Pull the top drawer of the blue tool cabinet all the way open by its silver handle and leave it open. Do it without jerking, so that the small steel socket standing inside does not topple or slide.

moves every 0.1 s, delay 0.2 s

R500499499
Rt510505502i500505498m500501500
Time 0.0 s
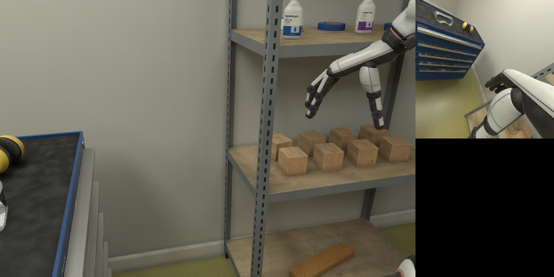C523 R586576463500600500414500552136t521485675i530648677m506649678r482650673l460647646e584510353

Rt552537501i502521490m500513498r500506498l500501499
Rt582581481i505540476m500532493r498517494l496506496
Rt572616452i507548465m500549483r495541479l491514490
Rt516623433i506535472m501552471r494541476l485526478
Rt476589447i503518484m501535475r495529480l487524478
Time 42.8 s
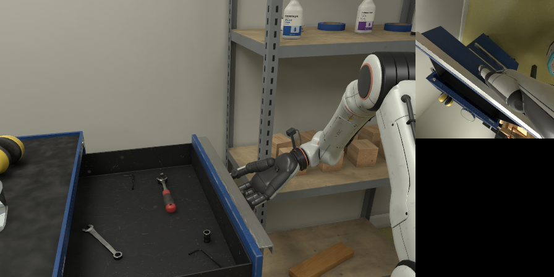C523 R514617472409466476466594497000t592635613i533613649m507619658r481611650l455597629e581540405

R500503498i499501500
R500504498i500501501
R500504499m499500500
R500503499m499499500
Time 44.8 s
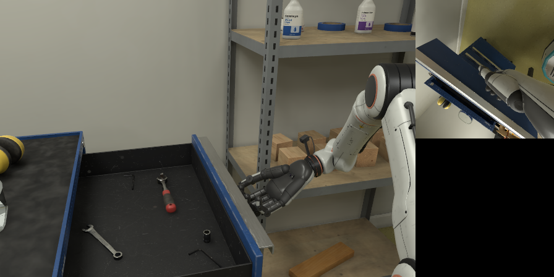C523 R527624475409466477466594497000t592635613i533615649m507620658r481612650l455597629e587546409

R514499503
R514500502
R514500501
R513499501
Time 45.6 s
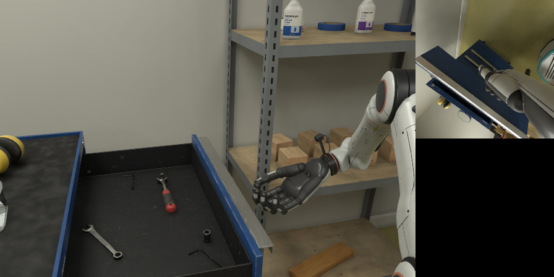C523 R539624477409466477466594497000t592635613i533615649m507620658r481612650l455597629e593549410

R507499501
R507499501
R505499500
R503500499
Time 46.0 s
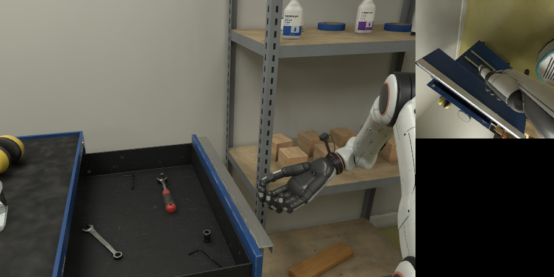C523 R543624479409466477466594497000t592635613i533615649m507620658r481612650l455597629e595550411

R501500499
hold
hold
hold
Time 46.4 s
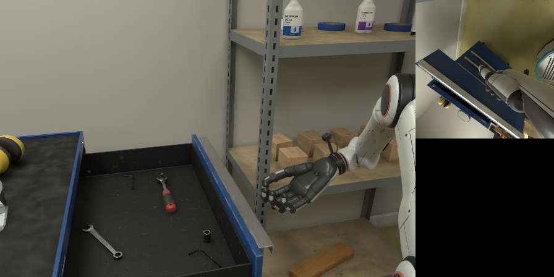C523 R545624479409466477466594497000t592635613i533615649m507620658r481612650l455597629e596551411

hold
hold
hold
R499500499
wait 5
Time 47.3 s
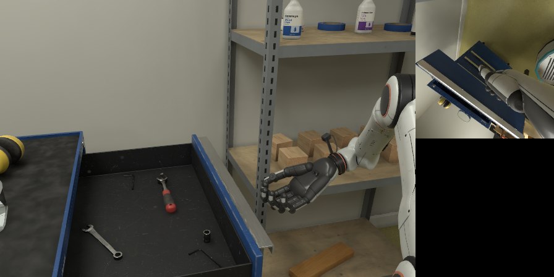C523 R544624479409466477466594497000t592635613i533615649m507620658r481612650l455597629e596551411

hold
hold
hold
hold
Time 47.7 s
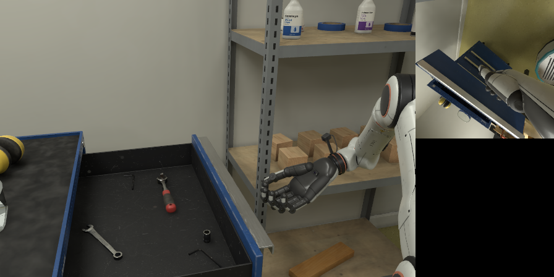C523 R544624479409466477466594497000t592635613i533615649m507620658r481612650l455597629e596551411

hold
hold
hold
hold
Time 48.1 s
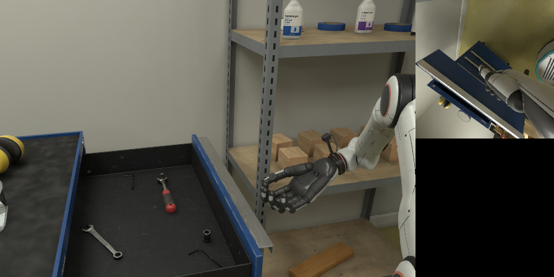C523 R544624479409466477466594497000t592635613i533615649m507620658r481612650l455597629e596551411

done
